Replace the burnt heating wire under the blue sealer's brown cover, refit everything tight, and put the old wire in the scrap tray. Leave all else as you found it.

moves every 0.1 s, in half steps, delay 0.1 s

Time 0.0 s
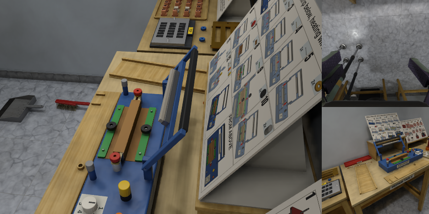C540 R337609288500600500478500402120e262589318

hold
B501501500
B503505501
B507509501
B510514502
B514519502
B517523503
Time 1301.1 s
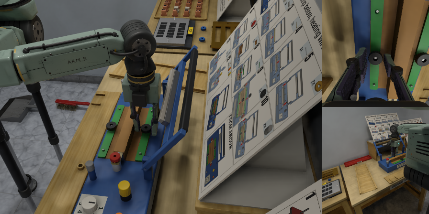C540 R484645402501600500400501505033e396591384

R502500500500418502500
R500500498500416500500
R500500500500412500500e502516498
R500500500500410500500
R500500502500412500500
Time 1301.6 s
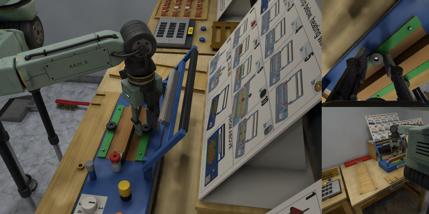C540 R485645402500600501427501432033e396596383

R500500500500414500500e505512497
R500502498500420500500
R500502500500424500500
R500502500500440500500
R502500500498470500500e502498500
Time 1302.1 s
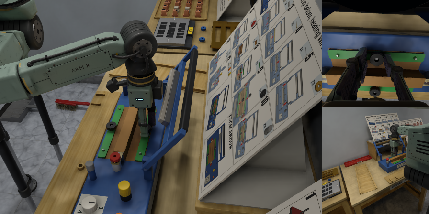C540 R484645402500600501494501400033e397600383

hold
R500500502500500500500
hold
R500500500500500500489
hold
hold
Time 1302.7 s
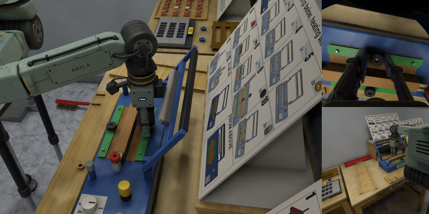C540 R485645402500600500502500400032e398600383

hold
hold
hold
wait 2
R498500508502528500500
R498500508502558500500
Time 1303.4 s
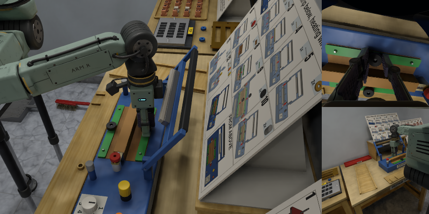C540 R485645401500600500502500400026e398600383

R498500508502576500500e497484503
R498500510502582500500
R498500510502586500500
R498500510502586500500e498484502
R498500510502588500500
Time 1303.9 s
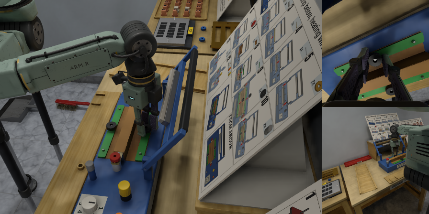C540 R484645401500600499438500421026e397597383

R500500510502590500500e495482503
R500500510502586498500
R500500508502582498500e497482503
R500500508504578499500
R500500508502568500500
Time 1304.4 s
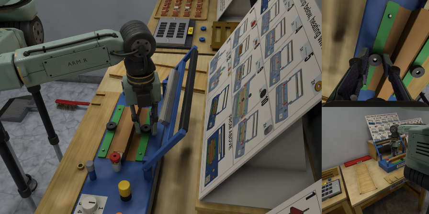C540 R484646401501600499400500491026e396592384

R498500508502542500500
hold
hold
hold
R500500500500500500500
hold
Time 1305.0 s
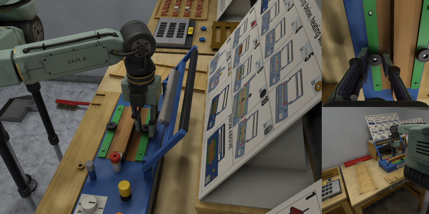C540 R484646401501600499403501524026e395590384

hold
hold
R500500502500500500515
R500500502500500500508
hold
hold
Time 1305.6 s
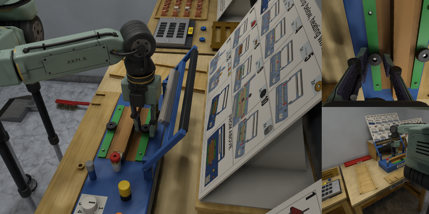C540 R484646401501600499403501524033e395590384

R500500500502490500500
R500498502502462500500
R501500504502438500500
R501502504500424500500e505514497
R502502500500418500500
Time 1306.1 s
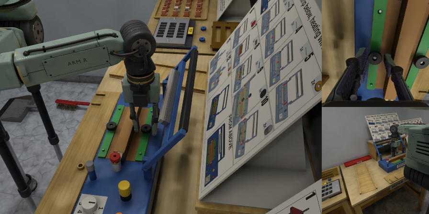C540 R484645402500600501400500498034e396593384

R500500500500414500500
R500500500500414500500e502514498
R500500500500410500500
R498498500500412500500
R500498500500414500500e502510498
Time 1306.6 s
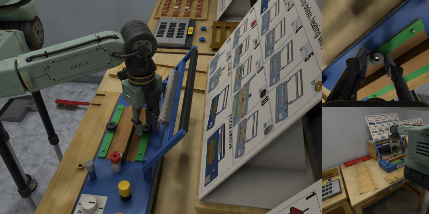C540 R484646402500600501433501426034e397597383

R502498500500420500500
R504498501500424500500
R503500503500440498500
R502500502500470498500e500500500
R502500502500492500500
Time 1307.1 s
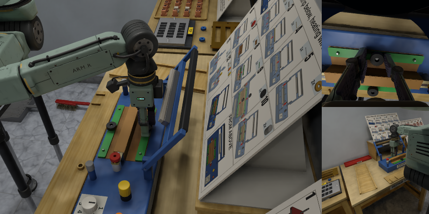C540 R484645402500600501499501400034e398601383

hold
hold
R500500502500502500489
hold
hold
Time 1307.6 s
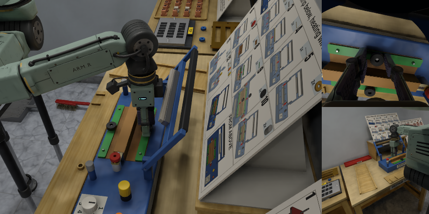C540 R485645402499600500503500400032e398600383

hold
hold
hold
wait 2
R502500509502528498500
R502500509502560498500
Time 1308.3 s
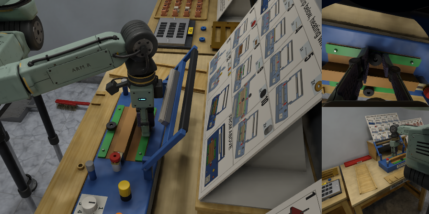C540 R484645401499600500500500400026e398600383

R500500508502576498500e498488502
R500500508502582498500
R500500508502586498500
R500500508502590500500e497482503
R500500508502592500500
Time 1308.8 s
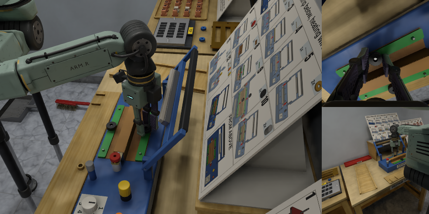C540 R484645401500600499433500426026e397598383

R500500508502590498500
R500500508502588498500e495482503
R500500508502588498500
R500500508502580500500
R500500508502568500500e499482504
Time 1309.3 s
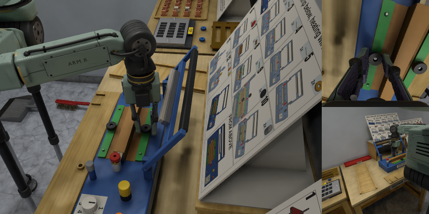C540 R484645401501600499400501499026e396593384

R500500508502542500500
hold
R498500508502504498500
hold
hold
